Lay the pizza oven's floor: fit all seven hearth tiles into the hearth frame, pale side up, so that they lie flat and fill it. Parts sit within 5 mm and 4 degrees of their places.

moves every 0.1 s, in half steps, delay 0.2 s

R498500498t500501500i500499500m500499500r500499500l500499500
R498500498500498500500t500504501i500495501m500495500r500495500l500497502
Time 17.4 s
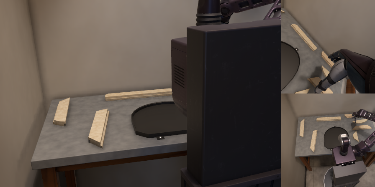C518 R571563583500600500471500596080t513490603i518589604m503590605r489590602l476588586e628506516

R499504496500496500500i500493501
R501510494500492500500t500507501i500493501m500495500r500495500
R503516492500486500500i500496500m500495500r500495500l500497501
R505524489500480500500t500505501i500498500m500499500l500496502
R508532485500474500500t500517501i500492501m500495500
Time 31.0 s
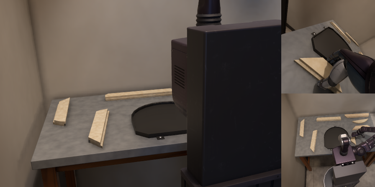C518 R577624552501600500401501489062t513502604i517576606m503577606r490577602l477578590e640541523

R498504498
R498504498500502500500
R498504498
R500504498
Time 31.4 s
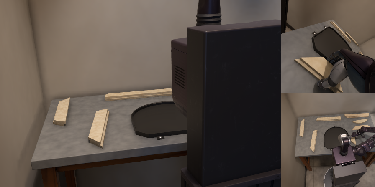C518 R577625552501600500401501489062t513502604i517577606m503577606r490577602l477578590e640541523

R500504498
hold
R498502500
hold
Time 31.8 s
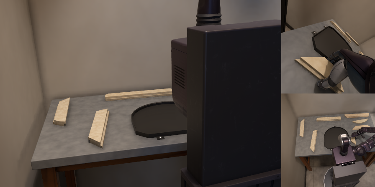C518 R578626552501600500401501490062t513502604i517577606m503577606r490577602l477578590e640541523

hold
hold
Rt500507501i500496500m500496500r500495500l500495501
hold
Rt500506500i500501500m500495500r500495500l500495501
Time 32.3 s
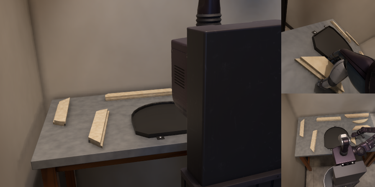C518 R578626552501600500401501490062t513502604i518577606m503577606r490577602l477578591e640541524

R500498498500500502500m500495500r500495500l500498499
Rt500502500m500495500r500500499
Rt500504500m500495500r500501500
R498500498t500501500m500499499r500499500
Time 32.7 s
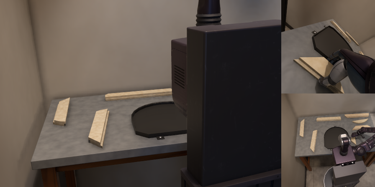C518 R578626552500600500400500490053t513509605i518577606m503572606r490571602l478570593e640542523

Rt500509499i500496500m500497499
Rt501518497i500491500m500495498
Rt502523496i500489500m500493499r500497500
Rm500492499r500496500
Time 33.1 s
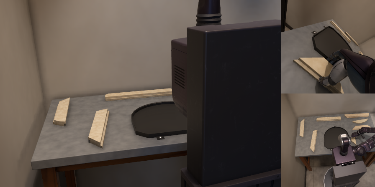C518 R578626552500600500401500490048t513512604i518573606m503571605r490572602l477571591e640542523

Rt501522496i500490500m501488499l500497500
Rm501488498
hold
Rt500522495
hold
R500496498
R500494498
R498486498
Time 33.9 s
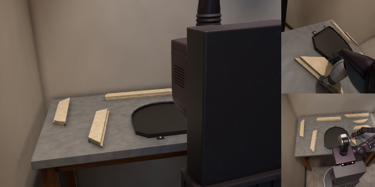C518 R578626552500600500401500490046t513513605i518572606m503571605r489571602l477568591e640542523

R498478498
R498472498
R500468498
R500468498
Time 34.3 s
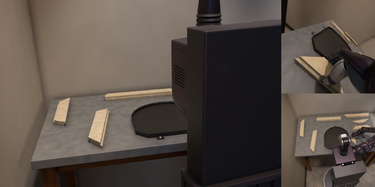C518 R578624552500600500400500490046t514513605i518572606m503571605r489571602l477568591e641541521

R498468498
R496468499
R498470498
R500478498
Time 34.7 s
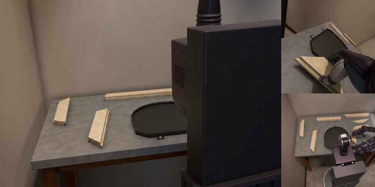C518 R578618552500600500400500490046t514513605i518572606m503571605r489571602l477568591e643539519

R500486498
Rt499522495m500489498r501496500
hold
hold
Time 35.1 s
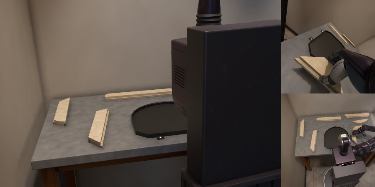C518 R578614552500600500401500490046t514513605i518572606m503571605r489571602l477568591e644539517

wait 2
B500500501
B499499505
B497498514
B496497523
B494495532
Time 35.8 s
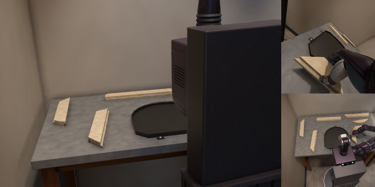C518 R577614552500600500401500489046t513513605i518572606m503571605r490571602l477568591e643539519

B493494541
B491492549
B490491556
B488490562
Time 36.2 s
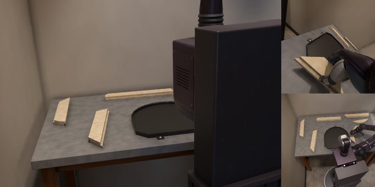C518 R569614553500600500402500479046t513513605i518572606m503571605r490571602l477568591e637539527

R498498498t498522495 B487490569
B487489573
B486488578
B486487582
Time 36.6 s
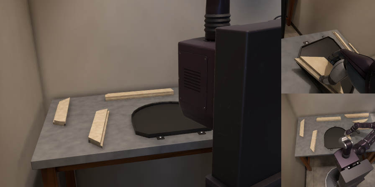C518 R555614552500600500408500461046t513513605i518572606m503571605r490571602l477568591e626539540

B485486585
R500496498502500500500 B485486585
B484486587
B485486587
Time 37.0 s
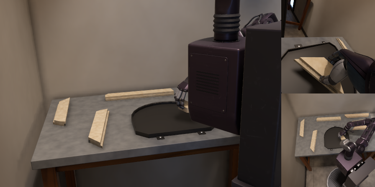C518 R535614547500600500421500438046t512512604i518571606m503571605r490571602l477568591e609539553

B485487585
B485487583
B486488579
B487488574
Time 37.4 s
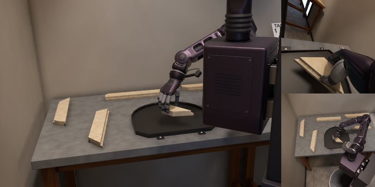C518 R518614537500600501439500421046t512512604i518571606m503571605r490571602l477568591e589539561

B488489569
B488490563
B490492556
Rt501522495r500496499 B491493550
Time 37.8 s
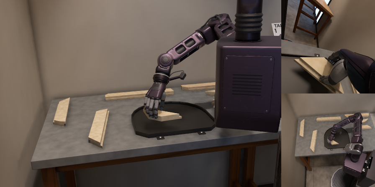C518 R508614528499600501454500411046t512512604i518571606m503571605r490571602l477568591e571539564

B493494542
B494495534
R500498498 B495496525
B497497515
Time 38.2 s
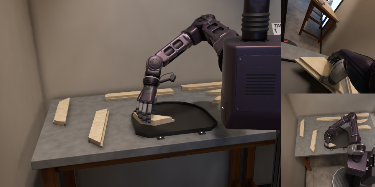C518 R501614519499600501467500406046t513512605i518571606m503571605r490571602l477568591e560539564

B499499506
hold
hold
R500498498500502500500
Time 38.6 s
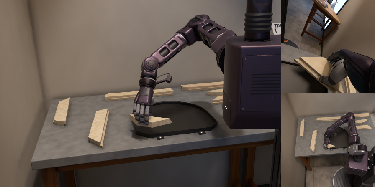C518 R500614517499600500470500405046t513513604i518572606m503571605r490571602l477568591e557539564

R502500502500504500500
R501502506498508500500
R501504508496512502500
R502506512496516502500
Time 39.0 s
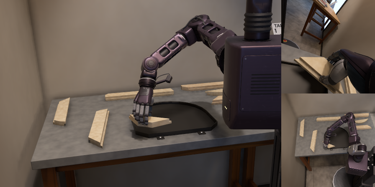C518 R500614517499600500468500405046t513513604i518572606m503571605r490571602l477568591e558540564

R504508514496520501500
R502508514496520501500
R502510514496520501500
R500510514496518501500i499491499m501490499r500496500
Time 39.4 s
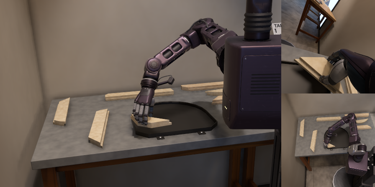C518 R500616520498600497457497410046t513512604i518572606m503571605r490571602l477568591e564544565

R500510512496516501500
R499510508496514501500
R501512504498510500500
R500512502
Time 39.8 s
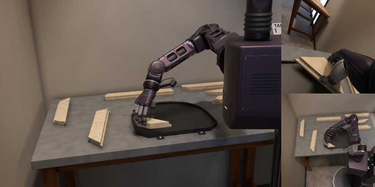C518 R500618523497600494447494416046t513513604i517571606m503571606r489571602l477568591e569550566

R500512500500502500500
R498506498
R498504498
hold
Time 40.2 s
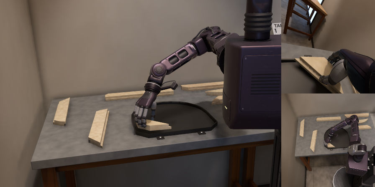C518 R500621524497600493444493418046t513513604i517571606m503571606r489571602l477568591e569550566

hold
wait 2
R500500498
R500502498502500502500
R500504498
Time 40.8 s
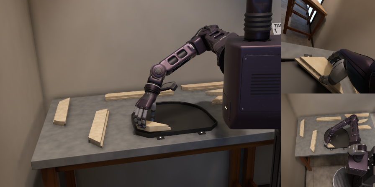C518 R500622524497600493444493418046t513513604i517571606m503571606r489571602l477568591e568549566

R499504496
R498504496502498502500
R498504496
R499504496
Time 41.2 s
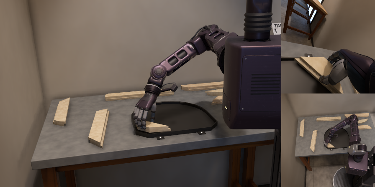C518 R499623524496600494444493417046t513513604i517571606m503571606r489571602l477568591e567548566

R498502496
R498502496t499522495
R498502496
R499502496
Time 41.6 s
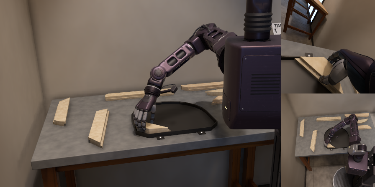C518 R499624523496600495445493417046t513513604i517571606m503571606r489571602l477568591e565547566

R499502496
hold
R502500498
hold
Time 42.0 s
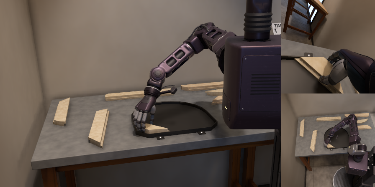C518 R499625523496600495445493417046t513513604i517571606m503571606r489571602l477568591e564547565

R500500498
R500500498
hold
hold
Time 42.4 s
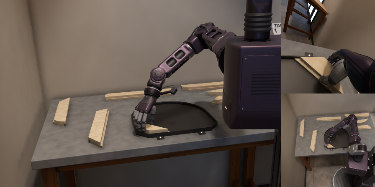C518 R499625523496600495445493417046t513513604i517571606m503571606r489571602l477568591e564547565

R500502498t499511498i500496500m500495499r500498500
Rt500499500i500499500m500499500r500499500
Rt500498500i500502500m500502500r500502500l500502500
Rt500496500i500504500m500504500r500504500l500504500
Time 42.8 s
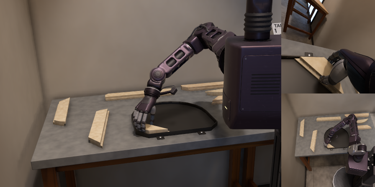C518 R499625523496600495445493417047t512512604i517572606m503571606r489571602l477568591e563547565

Rt500490500i500509500m500508500r500508500l500511499
Rt500489500i500507500r500505500l500509499
Rt500494500i500501500m500502500r500502500l500505499
Rt500499500i500497500m500498499
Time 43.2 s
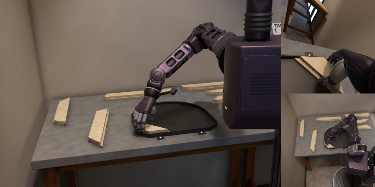C518 R499625523496600495445493417064t513503605i517580606m503578606r489578602l477578591e563547565

hold
Rt500501500
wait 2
R500496498
R500492500
R502484498
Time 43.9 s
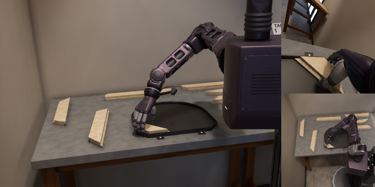C518 R499625523496600495445493417062t513502605i517577606m503576605r489577602l477579590e564547565

R502476498
R502470498
R504466499500502500500e552568499
R510466503500506500500e573620491
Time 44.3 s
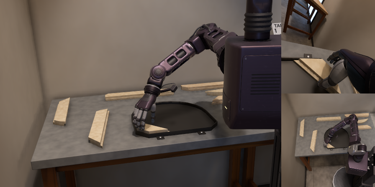C518 R499621523496600495445493417062t513502605i517577606m503576605r489577602l477579590e567549566

R520470512500514500500
R531476522500520498500
R540482527499526496500
R548488532499532496500
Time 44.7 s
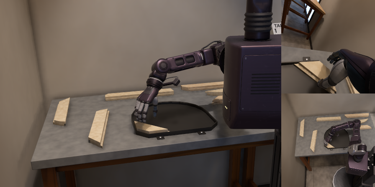C518 R503615526495600495438493422062t513502605i517577606m503576605r489577602l477579590e581569563

R557494537501536496500
R562496541502538498500
R562496543499538496500
R560496543499538496500
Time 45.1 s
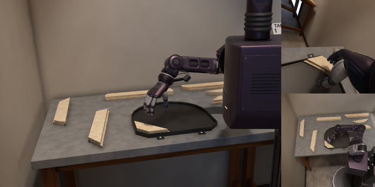C518 R513613534496600496421494439062t513502605i517577606m503576605r489577602l477579590e597581554

R558498545499538496500
R558500543500536498500
R558500543502536498500
R558498541501538496500
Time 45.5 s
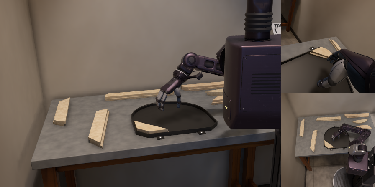C518 R527613544496600496406495465062t513502605i517577606m503576605r489577602l477579590e611586544

R558496541499538496500
R558496541499538496500
R558498541500538498500
R558498541502538498500
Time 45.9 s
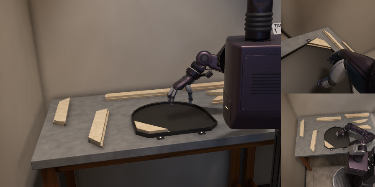C518 R537612552497600496401496488062t513502605i517577606m503576605r489577602l477579590e621588535

R558500541502538498500
R558498541499538496500
R558496541500538498500
R557496539500538498500
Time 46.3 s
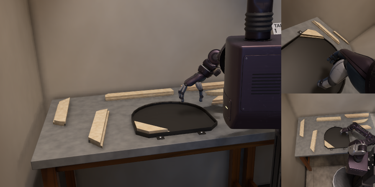C518 R550612561497600497401498515062t513502605i517577606m503576605r489577602l477579590e627588526

R559496539502538498500
R559498539501538496500
R557498539500538498500
R557500539500538498500
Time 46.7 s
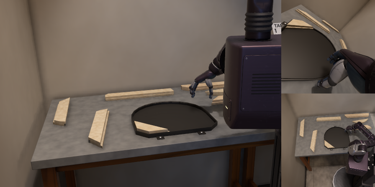C518 R562611569498600498409499540062t513502605i517577606m503576605r489577602l477579590e631587519

R558500541502538498500
R558498541502538498500
R558498541502538498500
R560496543500540498500
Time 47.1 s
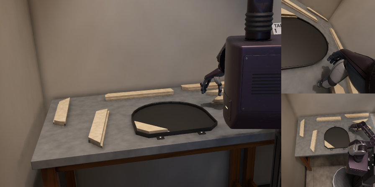C518 R576611579498600498425499566062t513502605i517577606m503576605r489577602l477579590e633587515

R560498543500540498500
R558498541502538498500
R555498539502538498500
R556496541502538498500
